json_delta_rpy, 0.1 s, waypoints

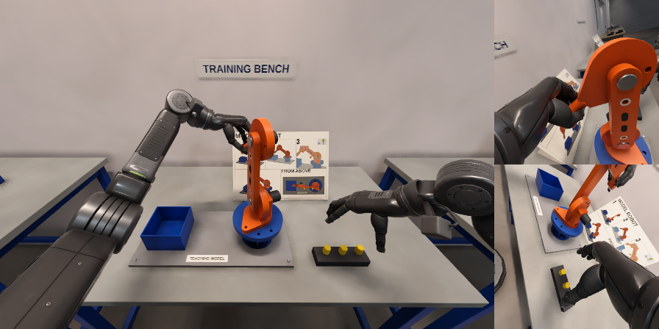R 401 -263 991, 0 0 -100, 71 70 0, 96, tips 15 -12 123, 21 106 124, 4 106 125, -13 107 122, -28 104 102. L 607 -8 1115, -18 -49 -85, -54 77 -34, 15, tips 15 -34 124, 21 -62 125, 5 -66 125, -12 -73 122, -29 -61 109. Base. Head 0 29. Camera 120 -3 1368, 84 0 -54, 0 -100 0

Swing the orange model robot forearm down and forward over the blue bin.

{"right": {"position": {"x": 0.2, "y": 0.3, "z": -0.1}, "rotation": {"roll": -0.1, "pitch": -0.5, "yaw": 0.0}, "thumb": {"thumb_x": -0.1, "thumb_y": 0.1, "thumb_z": 0.0}, "ring": {"ring_x": 0.0, "ring_y": -0.1, "ring_z": 0.0}, "little": {"little_x": 0.0, "little_y": -0.1, "little_z": 0.0}}, "left": {"position": {"x": 6.2, "y": 7.7, "z": -1.1}, "rotation": {"roll": 0.1, "pitch": 1.0, "yaw": 2.5}, "grip": 0.00, "thumb": {"thumb_x": 3.9, "thumb_y": -32.2, "thumb_z": -15.1}, "index": {"index_x": -1.0, "index_y": 17.7, "index_z": -6.4}, "middle": {"middle_x": -0.3, "middle_y": 8.2, "middle_z": -2.5}, "ring": {"ring_x": 0.3, "ring_y": 4.3, "ring_z": -0.8}, "little": {"little_x": 1.9, "little_y": 2.2, "little_z": -0.5}}, "base": {"forward": -0.6, "left": 0.0, "turn_left": 0.0}, "head": {"pan": 0.7, "tilt": 0.1}}
